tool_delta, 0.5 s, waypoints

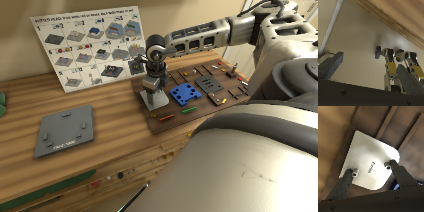R -14 399 386, -3 100 7, 44 -5 90, 76. L -434 210 -116, 0 100 0, 77 0 64, 110. Base. Head -44 51. Camera 434, 0 78 63, 100 0 0

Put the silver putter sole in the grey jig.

R500501490500500500490 L500500500 B500500500 E501500
